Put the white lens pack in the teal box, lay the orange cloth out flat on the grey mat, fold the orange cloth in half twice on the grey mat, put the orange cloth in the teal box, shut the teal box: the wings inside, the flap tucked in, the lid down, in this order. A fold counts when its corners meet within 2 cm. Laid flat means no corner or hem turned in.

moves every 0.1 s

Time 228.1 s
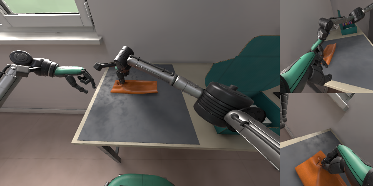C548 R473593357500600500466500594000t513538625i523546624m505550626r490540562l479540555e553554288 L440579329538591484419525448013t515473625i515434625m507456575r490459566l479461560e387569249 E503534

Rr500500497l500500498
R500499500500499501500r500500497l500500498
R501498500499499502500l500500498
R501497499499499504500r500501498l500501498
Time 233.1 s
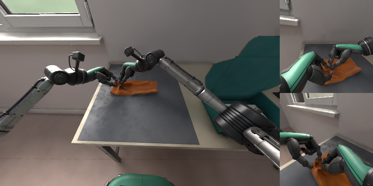C548 R475584347448582475456500590000t513538625i523546624m505550626r490543556l478542551e571566281 L468580340571570501501500400011t515471625i515435625m507456575r490459566l479461560e389573247 E503534

L501501500
hold
hold
hold
L499500500t500495500i500505500
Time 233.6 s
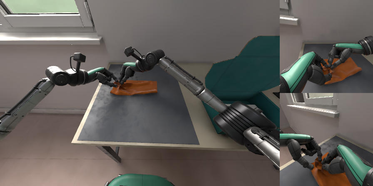C548 R475584347448582475456500590000t513538625i523546624m505550626r490543556l478542551e571566281 L468581340571570501501500400011t515471625i515435625m507456575r490459566l479461560e389573247 E503534

L498501501
Lt500495500i501506500
Lt500495500i501506500
Lt500495500i501505500
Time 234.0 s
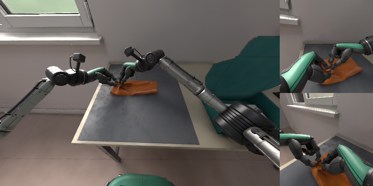C548 R475584347448582475456500590000t513538625i523546624m505550626r490543556l478542551e571567281 L468581341571570501501500400000t515465625i516442626m506456575r490459566l479461560e389573247 E503534

Lt500495500i500506500
Lt500495500i500506500
Lt500495500i501506500
Lt500494500i501506499
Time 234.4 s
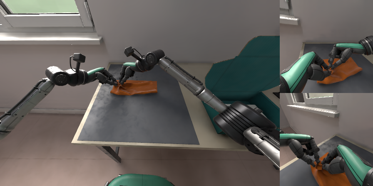C548 R475584347448582475456500590000t513538625i523546624m505550626r490543556l478542551e571567281 L468581341571570501501500400000t515461625i516446626m506456575r490459566l479461560e389573247 E503534

Lt500493499i501507498
Lt500492499
Lt500492497i501508497m500500499
Lt502483493i503517493m500500497r500500498l500500498
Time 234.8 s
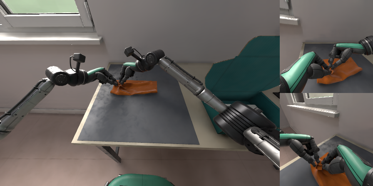C548 R475584347448582475456500590000t513538625i523546624m505550626r490543556l478542551e571566281 L468581341571570501501500400000t515459626i516447626m506456574r490459566l479461560e389573247 E503534

Lt503474489i505527488r500500497l501500497
Lt503472489i505527487m500500497
Lm500500497r500500497l501499497
Lm500500497r500500497
